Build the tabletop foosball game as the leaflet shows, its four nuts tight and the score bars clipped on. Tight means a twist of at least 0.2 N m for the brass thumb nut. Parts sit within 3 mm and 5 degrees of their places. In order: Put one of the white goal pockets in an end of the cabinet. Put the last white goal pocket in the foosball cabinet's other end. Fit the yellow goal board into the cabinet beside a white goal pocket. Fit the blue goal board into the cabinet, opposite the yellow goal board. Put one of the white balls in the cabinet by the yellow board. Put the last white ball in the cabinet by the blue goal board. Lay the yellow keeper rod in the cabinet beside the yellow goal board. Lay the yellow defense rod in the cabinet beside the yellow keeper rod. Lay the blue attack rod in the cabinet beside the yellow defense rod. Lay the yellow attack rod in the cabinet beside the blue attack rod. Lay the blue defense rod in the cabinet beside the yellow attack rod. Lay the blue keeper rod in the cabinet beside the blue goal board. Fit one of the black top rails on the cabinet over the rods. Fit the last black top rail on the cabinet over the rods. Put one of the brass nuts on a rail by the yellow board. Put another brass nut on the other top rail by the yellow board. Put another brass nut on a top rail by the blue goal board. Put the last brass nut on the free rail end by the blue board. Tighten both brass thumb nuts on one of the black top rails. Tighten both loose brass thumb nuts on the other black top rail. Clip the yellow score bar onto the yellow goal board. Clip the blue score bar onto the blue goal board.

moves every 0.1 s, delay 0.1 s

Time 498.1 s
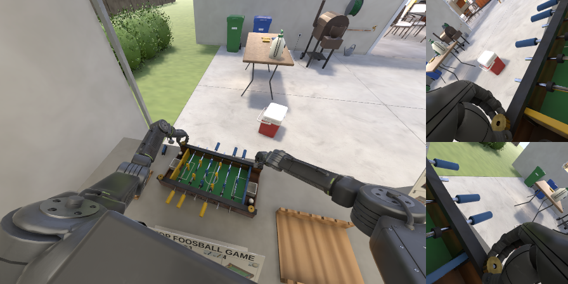C548 R561663354500600500499500600018t513523604i520552606m505554605r492536547l482535543e592585271 L455663392500600500424500435019t513477605i520446605m505445605r492466551l482467545e433607306

Lr500500498
Lr500499498
Lt501488497i499505499m500504499
L501498499500497500500t500496499i500502499m500501499r500500501
L501497499500494500500t500501500i500499500m500499500
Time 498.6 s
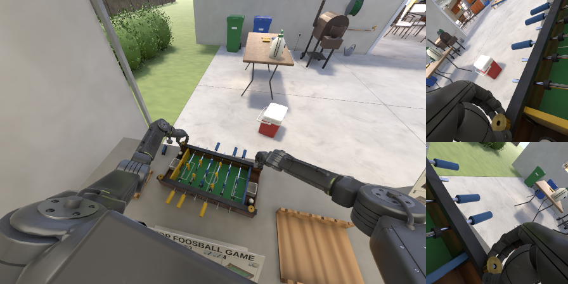C548 R561663354500600499499501600018t513523604i520552606m505554605r492536547l482535543e592585271 L455663392500600500421500438019t513477604i520445605m505445605r492466548l482466544e434606307

L501497499500487500500t500501500i500499500m500499500
L500498499500480501500t500501500i500498500m500498500
L500499498500468501500t500501500i500497500m500497500
L500500498500461500500t500505500i500494500m500494500r500500501l500500501
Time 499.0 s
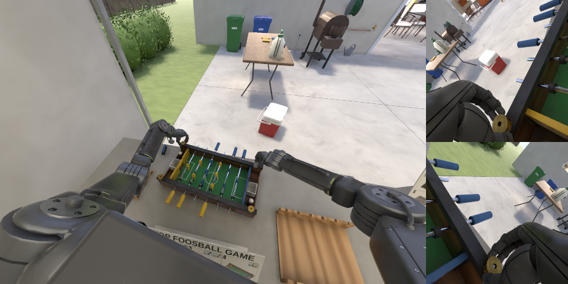C548 R561663354500600499499501600018t513523604i520552606m505554605r492536547l482535543e592585271 L455662393500600500429500429023t513479605i520444605m505444605r492466549l482466544e433608304

L501500498501468500500t500507499i500493500m500493500r500500503
L501499498501481500500t500506500r500500503l500501504
Lr500500503
Lt500501500r500499503l500500503
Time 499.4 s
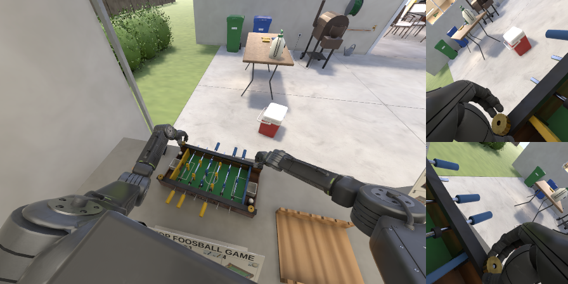C548 R561663355500600500499500600018t513523604i520552606m505554605r492536547l482535543e592585271 L455662393500600500458500409036t513485604i520437605m505436605r492466552l482466545e434614299

Li500499500r500500502l500500501
Lr500500502l500500501
Lt500495500i500504500m500504500l501501502
L501498499500502500500
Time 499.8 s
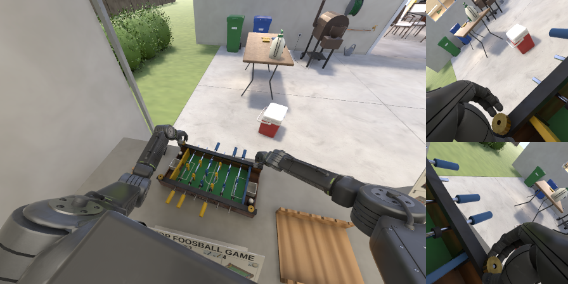C548 R561663355500600499499501600018t513523604i520552606m505554605r492536547l482535543e592585271 L455663392500600500460500408038t513486604i520436605m505436605r492466555l482466548e434614298

L501498499500503500500m500504500
L501498499500504500500t500496500i500504500m500504500
L501499499500504500500t500496500i500504500m500504500
L501499498500504500500m500504500
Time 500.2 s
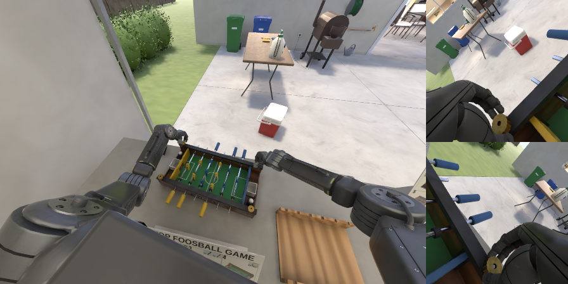C548 R561663355500600499499500600018t513523604i520552606m505554605r492536547l482535543e592585271 L455662393500600500457500410028t513481604i520440605m505440605r492466555l483467550e434613299

L501499498500504500500t500496500i500504500m500504500
L500499498501504500500t500496500m500504500
L500499498501505500500t500496500i500504500m500499500
L500499498500507500500t500501500i500504500
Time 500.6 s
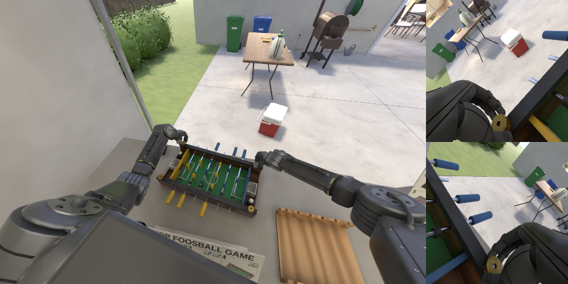C548 R561663355500600499499501600018t513523604i520552606m505554605r492536547l482535543e592585271 L455662392500600500453500412020t513477605i520445605m505444605r492466555l483467550e433613299

L501499498500517500500t500497499i499500500m500502499
L501499499500533500500t500492498i499503499m500505499r500500499l500500499
L501499499500537500500t500488496i499504498m500507498r500500497l500500498
L500498499501528499500t500487496i500506498
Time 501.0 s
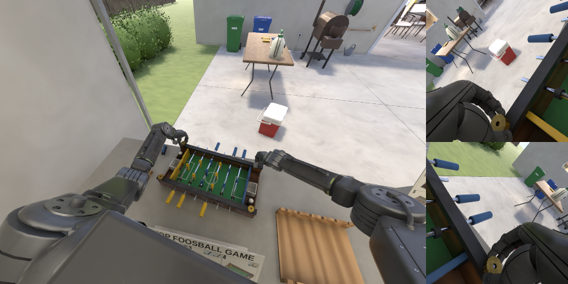C548 R561663355500600500499500600018t513523604i520552606m505554605r492536547l482535543e592585271 L455663392500600500439500421019t513477604i520445605m505444605r492466555l483467550e432611302

Lt500486496m500506498l501500498
Lt499486496r500500498l501500498
L501498499500501500500r500500498
Lr499500498l500500498
